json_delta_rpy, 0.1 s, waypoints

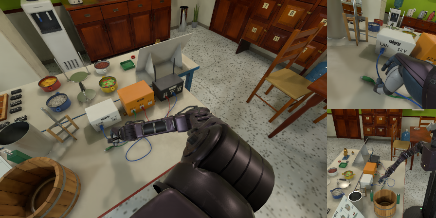R 492 -158 42, 16 45 -88, 92 -40 -4, 12, tips 14 22 91, 14 57 92, 5 37 62, -8 34 56, -18 32 50. Base. Head -52 51. Camera 97 -63 687, 39 -50 -78, -79 -61 0

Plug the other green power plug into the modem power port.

{"arm": {"position": {"x": -1.5, "y": 8.0, "z": -10.3}, "rotation": {"roll": -0.4, "pitch": -1.7, "yaw": 3.9}, "thumb": {"thumb_x": -0.6, "thumb_y": -0.3, "thumb_z": -0.4}, "index": {"index_x": -0.3, "index_y": -0.3, "index_z": -0.1}, "middle": {"middle_x": 0.0, "middle_y": 0.0, "middle_z": 0.1}, "ring": {"ring_x": 0.0, "ring_y": 0.0, "ring_z": 0.1}, "little": {"little_x": 0.5, "little_y": -0.7, "little_z": -1.2}}, "base": {"forward": 0.1, "left": 0.1, "turn_left": 0.0}, "head": {"pan": 0.9, "tilt": -0.1}}
